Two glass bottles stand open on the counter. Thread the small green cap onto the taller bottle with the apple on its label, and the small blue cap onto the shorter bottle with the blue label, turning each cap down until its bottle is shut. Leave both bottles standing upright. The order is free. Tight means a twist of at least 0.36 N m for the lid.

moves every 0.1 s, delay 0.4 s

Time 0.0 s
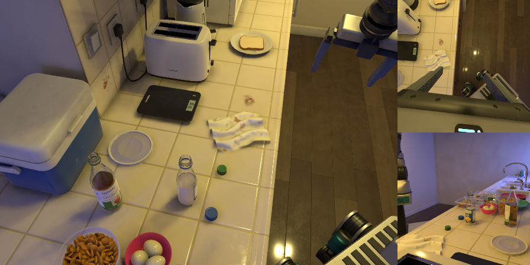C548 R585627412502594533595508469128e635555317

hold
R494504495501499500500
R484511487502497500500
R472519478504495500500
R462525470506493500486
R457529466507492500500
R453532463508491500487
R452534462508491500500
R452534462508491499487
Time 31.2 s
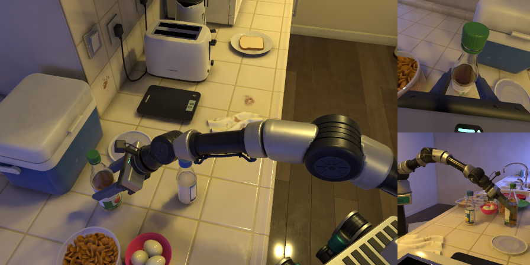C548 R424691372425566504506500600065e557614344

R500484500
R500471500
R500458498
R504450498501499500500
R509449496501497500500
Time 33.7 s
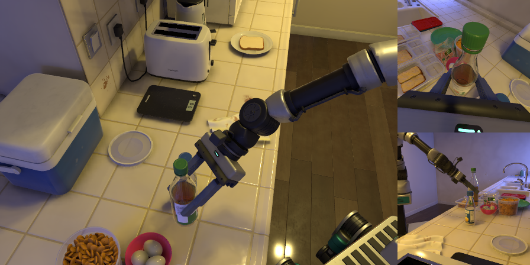C548 R483673347435567465452499588065e602577364

R501520500
R501513500
R501506500
hold
hold
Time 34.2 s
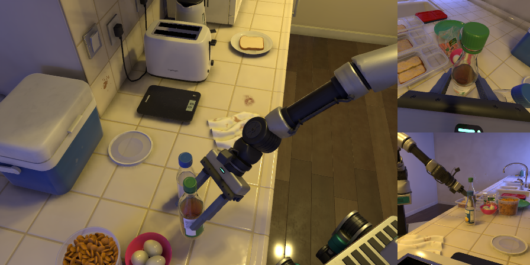C548 R486688346436567462448500586065e601585374

hold
R500501499500500500523
hold
R500502500
hold
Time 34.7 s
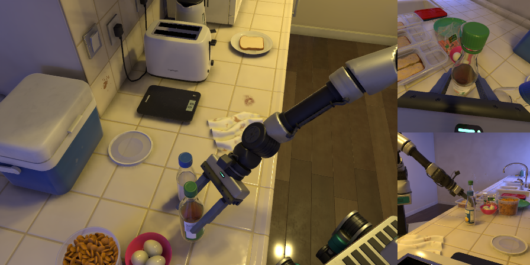C548 R486691346436567462448500586065e600588376

R501494501
R502480501
R503463502
R505450502
R505441503500500499500
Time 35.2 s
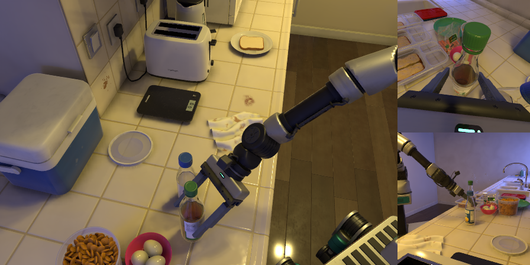C548 R486692346436566462448500586088e600588376

R506435503501500497500e516461456
R505435502507496494500e511464449
R505437501516489491500
R504446501526478490500
R504458502535466491500
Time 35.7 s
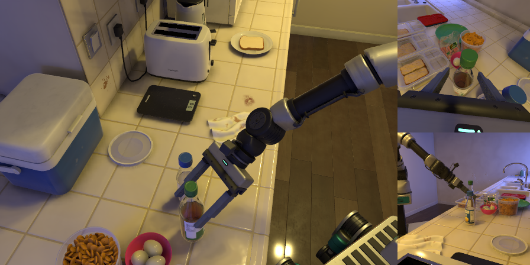C548 R487677347436567462449500586088e604578367

R503472503539456493500
R502483503539449494500
R501491502536444493500
R500496502532441493500e467518503
R500499501528439492500e465521505
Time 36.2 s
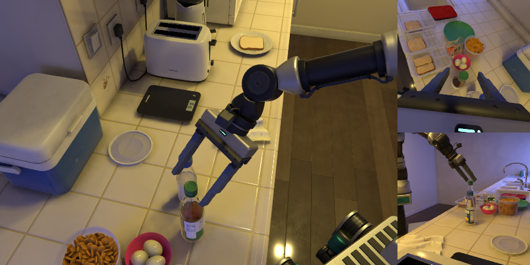C548 R489653347450581468431486571088e605567348

R500500501524438492500
R500500501520437492492
R500501500517436492500
R500501500513435493488
R500502500510434494500
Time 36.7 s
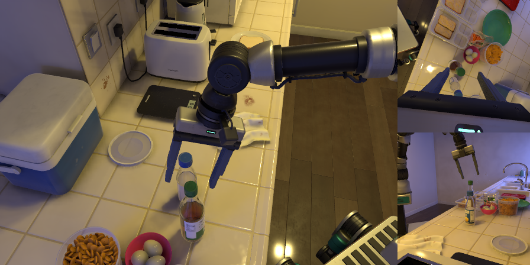C548 R490648348477596485404475490088e593572346

R500502500507434495485e482519505
R500503501505434496500
R500503500503433498487
R500503500502433499500
R500502500501432500489
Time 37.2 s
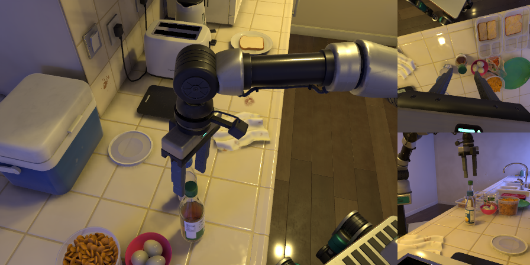C548 R490648348495600497451495413068e581581346

R500503500500432500500e499508512
R500503500500432500494
R500503501500433500500
R500503500500433500500
R500503500500433500500
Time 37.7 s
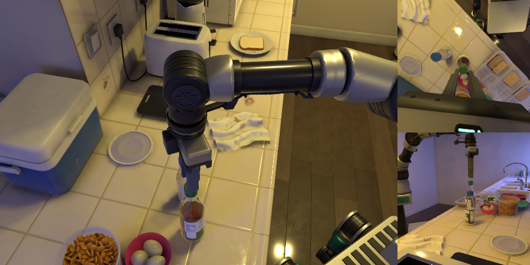C548 R490649348500600500542500409028e578586349

R500503500500435500500e499509512
R500503500500439500500
R500503500500445501497
R500503500500453501497
R500502500500461500500
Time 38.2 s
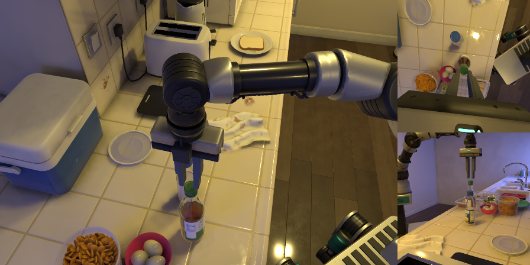C548 R490651348500600500599500483022e577589353

R499501500500469500500
R499501500500479500500
R500501500
hold
hold
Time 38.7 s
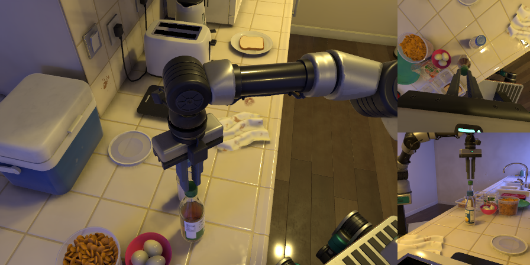C548 R490652348500600500583500556019e577591357

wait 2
R500503501
R501506503500501500500
R501508503500511500500
R500509502500523500500
R500508500500538500500
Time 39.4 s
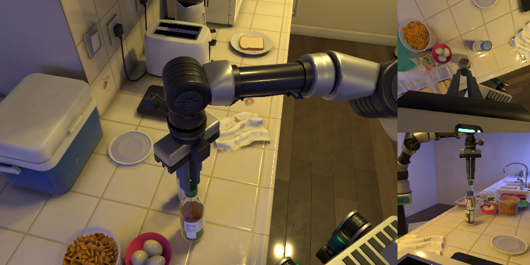C548 R490652348500600500571500570019e577592357

R500510500500550500500
R500512500500558500500
R500515500499561499500
R499518500499562499500
R499520500499563499500
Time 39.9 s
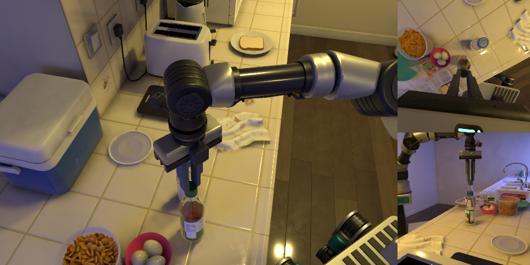C548 R490654349500600500584500554019e577591357

R499522500500563499500
R498522500500563499500
R498523500499562498500
R498523500499562498500
R498523500499563499500
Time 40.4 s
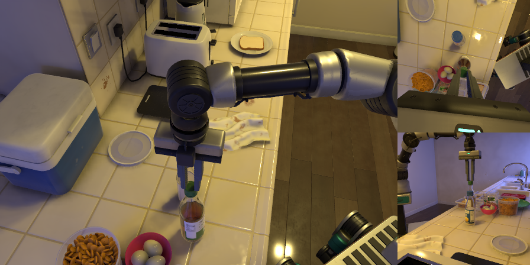C548 R490654349499600500596501473019e578587353

R498524500500563499500
R498524501500563499500
R498524501499562498500
R498524501499563498500
R498524501499563499500
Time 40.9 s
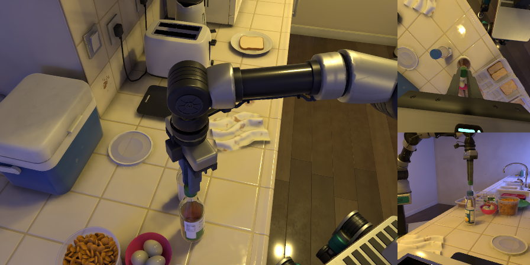C548 R490655349499600500540500408019e578584348

R498524502500563499500
R498524502500563499500
R498524502499562498500
R499524502499563499500
R499525503499563499500
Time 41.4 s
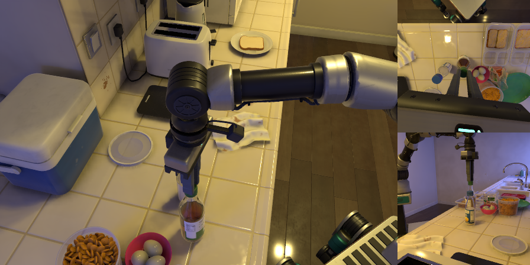C548 R490655348499600500454499411019e578582343

R499524502500561498500
R499524503500552498500
R500524503500541498500
R500525502500534499500
R500525502500530498500
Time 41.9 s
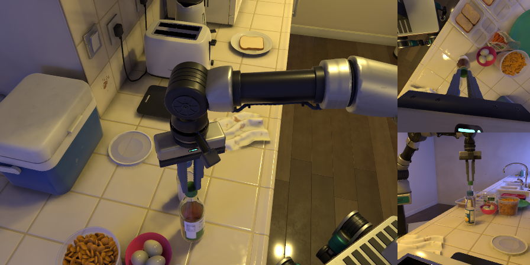C548 R490655348498600500402498480019e578580338

R500525502500529498500
R500525502500528498500
R500525502500529498500
R500525502500528498500
R501525502500523498500
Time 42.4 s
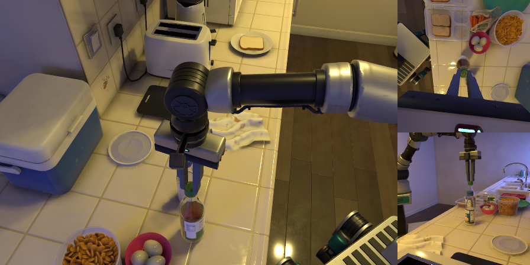C548 R490655348498600500408498539019e577580334

R501525502500517498500
R501525501500513498500
R501525501499512498500
R501525500499511497500
R497502500500499500500
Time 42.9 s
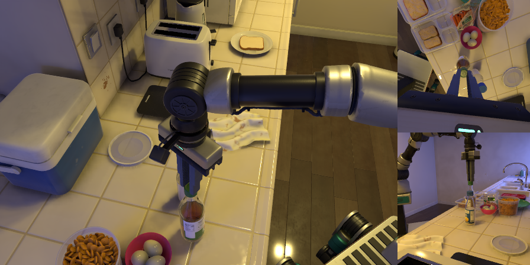C548 R490655348498600500429499570019e577580332

R497502500
hold
hold
hold
R499499500
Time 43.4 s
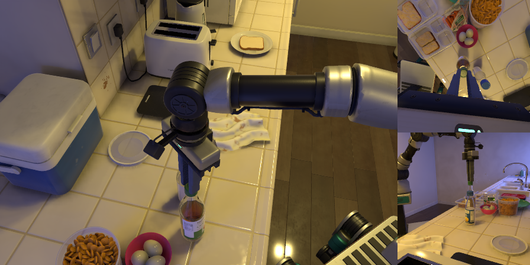C548 R490655349498600500439499579019e576580331

R499494500
R500488499497504504500
R501483499493509509540
R501485500488511518540
R500490500484511525540
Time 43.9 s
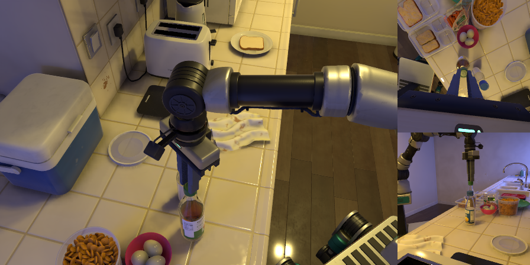C548 R489655349498600500436499577019e577580331

R500495500481509531540
R500499499479507534531
R499512500479506533500
R498525501481505531500
R497539501485505524500
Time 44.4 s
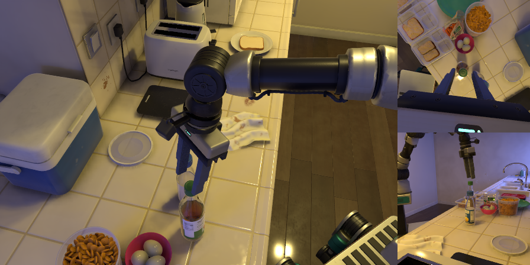C548 R489650349482598490444498583060e587572333

R496548501490503518500e503512538
R496553500494502511500e493518540
R496556499
R496555498
R496554497499500501500
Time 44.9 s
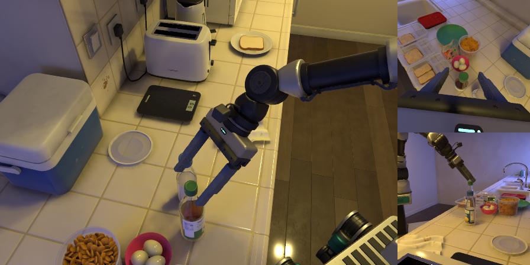C548 R489656348442575468452500587091e604565341

R496548497
R497542498
R497533498
R498525499
R498515500
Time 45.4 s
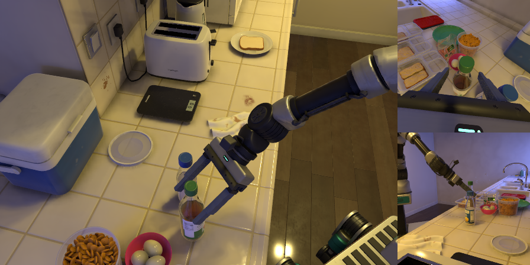C548 R487678347434567465453500588091e598573356

R499507500500500500460
R500503500500500500460
R500501500500500500460
R500501500500500500460
R500501500500500500490
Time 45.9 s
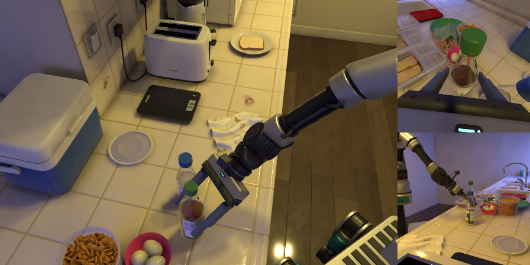C548 R486691347434566465453500588091e594581364

R500501500500500500490
R500501500500500500490
hold
hold
hold
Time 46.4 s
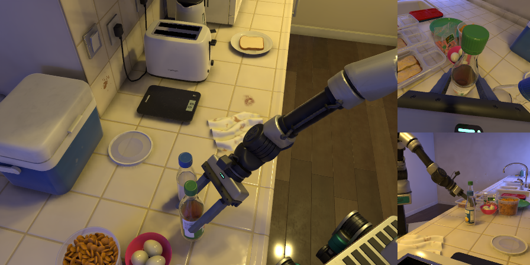C548 R485692347434566464453500588064e594582364

hold
R500493501
R500484501
R500472501
R499461499
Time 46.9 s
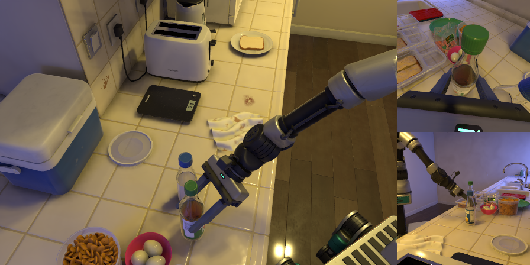C548 R485692347434566465453500588064e594582364

R498453501501501500500
R493451504501502500500
R480459509500504500500
R466472514500505500500
R456485518500506500500
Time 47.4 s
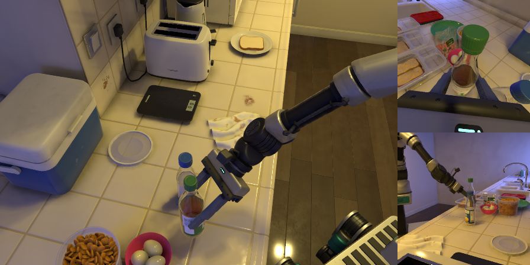C548 R485685347434566464453500588064e595578360

R452492520500507500500
R451495520501507501500
R450497521501508501500
R449498521501508501500
R449498521500508501500
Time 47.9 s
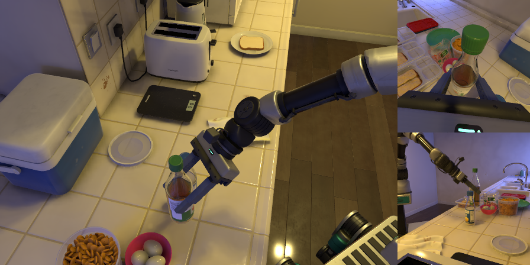C548 R476671351433567468457501590064e593574352

R450498522500508501500
R450498522500507501500
R450497522500507501500
R449498522501507501500
R450501521501508502500
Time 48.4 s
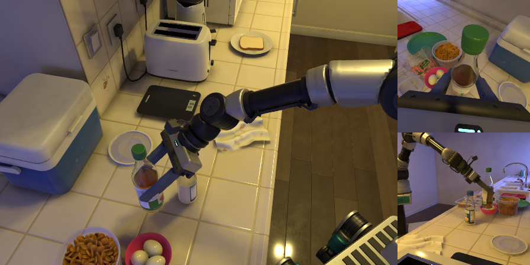C548 R455671359431567475467500594064e580584350

R453507519501507502500
R464519514500506502500
R477531510
R489537505
R496536504
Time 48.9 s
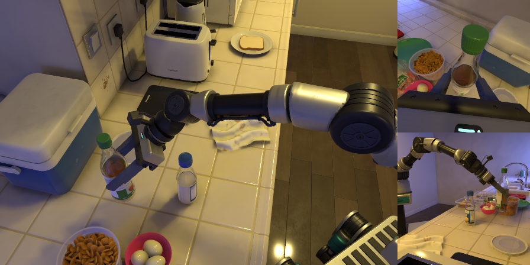C548 R435671367429568482476501597064e564601348

R500531503
R501526502
R501519500
R501513500
hold
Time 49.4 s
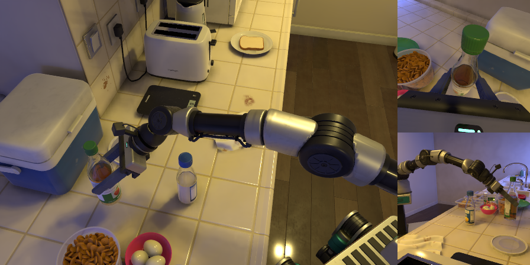C548 R425684371427567485481500598064e557619348

hold
hold
R501498500500500500500
hold
hold
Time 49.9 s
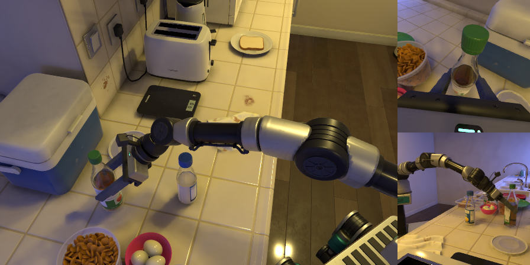C548 R424692371426566486481500598064e556622349

hold
hold
hold
hold
hold
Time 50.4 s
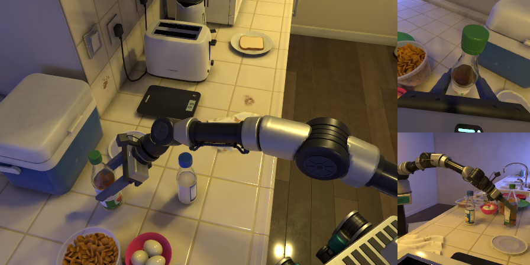C548 R425692371426566486481500598064e556622349

R501498500500500500530
R500500500
hold
hold
R500502500500500500534
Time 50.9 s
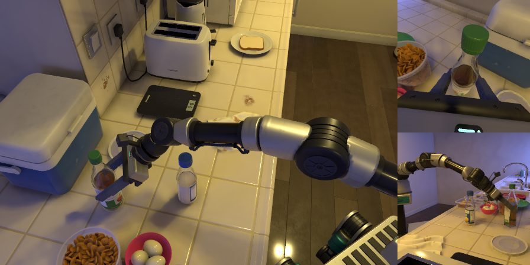C548 R425692371426566486481500598064e556622349

R506494501
R515484503500500499500
R526470505
R535457506
R540450507
